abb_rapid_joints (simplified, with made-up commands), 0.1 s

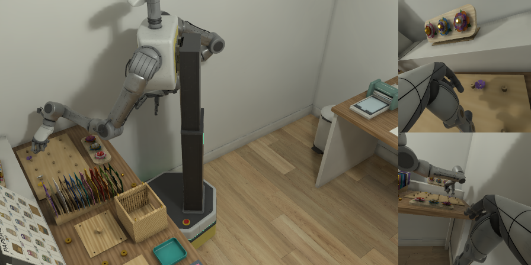R joints -55 37 -25 134 106 -6 -76, 163 -141 58, 32 54 -78, 87 16 47, 104, tips 9 -10 133, 25 112 135, 6 113 135, -11 113 131. L joints 26 6 -26 73 -21 -91 107, 673 218 46, 20 -7 -98, -29 -96 1, 26, tips 15 -21 122, 17 -80 124, 7 -47 80, -11 -43 71. Torso joints 869. Base. Camera -226 1709 1349, 3 -79 -62, -100 -4 0
T_ROB_R: MoveAbsJ [-54.9,36.7,-25.3,133.9,105.7,-5.8,-76.3], v10, fine, tool0;
T_ROB_R: g_MoveTo 103.7;
T_ROB_R: Set_thumb [8.8,-10.0,133.1];
T_ROB_R: Set_index [24.9,112.3,134.9];
T_ROB_R: Set_middle [6.5,112.7,135.3];
T_ROB_R: Set_ring [-11.4,113.2,131.3];
T_ROB_L: MoveAbsJ [26.4,6.0,-26.4,72.9,-20.7,-91.1,107.0], v10, fine, tool0;
T_ROB_L: g_MoveTo 26.2;
T_ROB_L: Set_thumb [14.9,-21.1,122.1];
T_ROB_L: Set_index [16.6,-80.2,123.5];
T_ROB_L: Set_middle [7.1,-46.8,79.8];
T_ROB_L: Set_ring [-10.6,-43.4,70.9];
Set_torso [868.7];
Set_base [0.0,0.0,0.0];

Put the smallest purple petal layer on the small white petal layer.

T_ROB_R: MoveAbsJ [-55.0,36.8,-25.3,134.0,105.7,-5.7,-76.3], v10, fine, tool0;
T_ROB_R: Set_thumb [8.8,-9.9,133.1];
T_ROB_R: Set_index [24.9,112.2,134.9];
T_ROB_R: Set_middle [6.5,112.7,135.4];
T_ROB_R: Set_ring [-11.4,113.1,131.4];
T_ROB_L: MoveAbsJ [32.9,6.8,-24.4,62.3,-17.5,-87.6,110.0], v500, fine, tool0;
T_ROB_L: g_MoveTo 26.3;
T_ROB_L: Set_thumb [14.9,-21.6,122.1];
T_ROB_L: Set_index [16.5,-80.3,123.5];
T_ROB_L: Set_middle [7.1,-46.9,79.5];
T_ROB_L: Set_ring [-10.6,-43.7,70.6];
